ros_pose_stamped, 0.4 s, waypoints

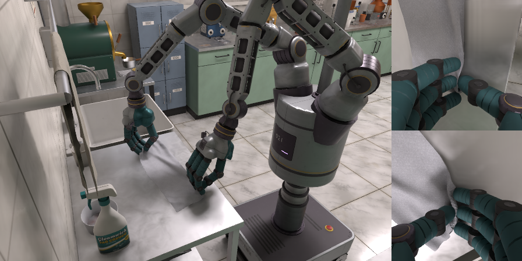R 782 -326 889, -1 0 -100, 79 -61 -1, 0, tips 0 -17 232, 37 6 234, 0 11 235, -37 6 234. L 648 65 902, 42 1 -91, -91 -1 -42, 0, tips 0 16 230, 37 -5 233, 0 -11 235, -37 -3 232. Camera 1034 856 1695, -36 -78 -52, -91 42 0
right_pose: {position: {x: 0.7819, y: -0.3261, z: 0.8894}, orientation: {x: -0.899, y: -0.439, z: 0.003, w: 0.004}}
right_gripper: {position: 0.0002}
right_thumb: {thumb_x: 0.0000, thumb_y: -0.0174, thumb_z: 0.2315}
right_index: {index_x: 0.0368, index_y: 0.0059, index_z: 0.2342}
right_middle: {middle_x: 0.0000, middle_y: 0.0112, middle_z: 0.2348}
right_ring: {ring_x: -0.0368, ring_y: 0.0059, ring_z: 0.2341}
left_pose: {position: {x: 0.6485, y: 0.0648, z: 0.9020}, orientation: {x: -0.693, y: 0.688, z: -0.151, w: 0.154}}
left_gripper: {position: 0.0000}
left_thumb: {thumb_x: 0.0000, thumb_y: 0.0163, thumb_z: 0.2304}
left_index: {index_x: 0.0368, index_y: -0.0053, index_z: 0.2327}
left_middle: {middle_x: 0.0000, middle_y: -0.0112, middle_z: 0.2353}
left_ring: {ring_x: -0.0368, ring_y: -0.0030, ring_z: 0.2325}

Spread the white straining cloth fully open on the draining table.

right_pose: {position: {x: 0.7786, y: -0.3253, z: 0.8845}, orientation: {x: -0.899, y: -0.439, z: 0.003, w: 0.002}}
right_gripper: {position: 0.0000}
right_thumb: {thumb_x: 0.0000, thumb_y: -0.0058, thumb_z: 0.2275}
right_index: {index_x: 0.0369, index_y: 0.0014, index_z: 0.2323}
right_middle: {middle_x: 0.0000, middle_y: 0.0047, middle_z: 0.2331}
right_ring: {ring_x: -0.0369, ring_y: 0.0012, ring_z: 0.2321}
left_pose: {position: {x: 0.6486, y: 0.0648, z: 0.9019}, orientation: {x: -0.693, y: 0.688, z: -0.151, w: 0.154}}
left_thumb: {thumb_x: 0.0000, thumb_y: 0.0115, thumb_z: 0.2280}
left_index: {index_x: 0.0369, index_y: -0.0052, index_z: 0.2332}
left_middle: {middle_x: 0.0000, middle_y: -0.0041, middle_z: 0.2324}
left_ring: {ring_x: -0.0369, ring_y: -0.0031, ring_z: 0.2333}
